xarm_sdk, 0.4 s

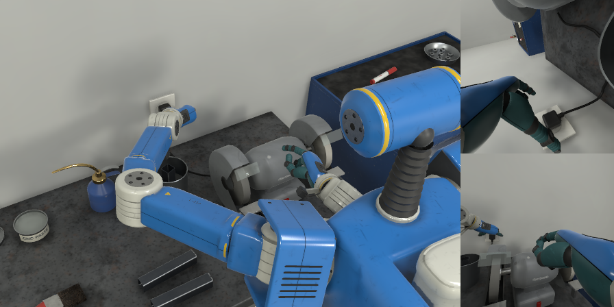R 419 5 1108, 64 35 -69, 74 -53 41, 0, tips 33 78 94, 29 110 122, 5 41 64. L 799 165 1073, 86 8 -50, -10 100 0, 72, tips 15 12 123, 15 -105 124, 6 -44 74. Base. Camera -447 607 2102, 66 -34 -67, -43 -90 2
right.set_servo_cartesian([419.2, 5.0, 1107.8, 148.9, -36.7, 73.9])
right.set_gripper_position(0)
right.move_thumb(33.1, 77.9, 94.1)
right.move_index(29.2, 110.0, 121.7)
right.move_middle(5.4, 40.7, 63.7)
left.set_servo_cartesian([799.2, 165.3, 1072.8, -179.6, 60.0, -174.1])
left.set_gripper_position(635)
left.move_thumb(15.1, 12.3, 123.0)
left.move_index(15.5, -105.3, 123.6)
left.move_middle(6.2, -43.6, 74.5)
base.move(0.0, 0.0, 0.0)

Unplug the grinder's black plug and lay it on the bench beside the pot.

right.set_servo_cartesian([419.1, 5.1, 1107.8, 148.9, -36.8, 73.9])
right.move_thumb(33.2, 78.0, 94.4)
right.move_index(29.1, 110.2, 121.6)
right.move_middle(5.4, 40.7, 63.6)
left.set_servo_cartesian([807.0, 165.3, 1069.9, -179.6, 60.0, -174.1])
left.set_gripper_position(438)
left.move_thumb(15.1, -1.7, 124.9)
left.move_index(15.5, -87.3, 125.6)
left.move_middle(6.0, -42.9, 74.4)
base.move(0.1, 0.2, 0.0)
